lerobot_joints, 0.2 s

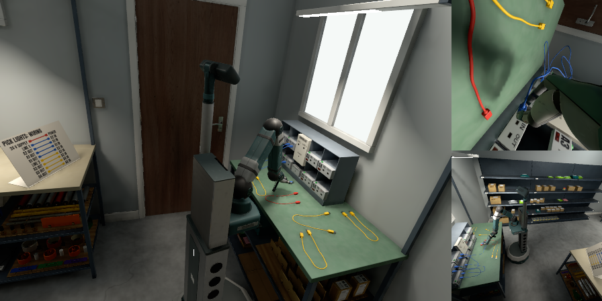R joints -25 36 127 -48 -80, 588 213 79, 86 -25 -44, 21 97 -14, 2, tips 15 33 124, 16 55 126, 6 44 64. Torso joints 637. Base. Camera -506 -832 918, 44 79 -41, 89 -45 10
{"j1.pos": -25.0, "j2.pos": 36.5, "j3.pos": 127.1, "j4.pos": -47.6, "j5.pos": -80.0, "grip.pos": 2, "thumb_x.pos": 14.6, "thumb_y.pos": 33.2, "thumb_z.pos": 124.4, "index_x.pos": 16.0, "index_y.pos": 55.4, "index_z.pos": 126.0, "middle_x.pos": 6.3, "middle_y.pos": 44.4, "middle_z.pos": 63.6, "t1.pos": 637.2, "forward.pos": 0.0, "left.pos": 0.0, "turn_left.pos": 0.0}

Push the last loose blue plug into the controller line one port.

{"j1.pos": -25.0, "j2.pos": 36.6, "j3.pos": 127.0, "j4.pos": -47.7, "j5.pos": -80.1, "grip.pos": 0, "thumb_x.pos": 16.8, "thumb_y.pos": 49.6, "thumb_z.pos": 119.2, "index_x.pos": 19.1, "index_y.pos": 37.8, "index_z.pos": 119.1, "middle_x.pos": 6.3, "middle_y.pos": 43.9, "middle_z.pos": 63.5, "t1.pos": 637.2, "forward.pos": 0.0, "left.pos": 0.0, "turn_left.pos": 0.0}
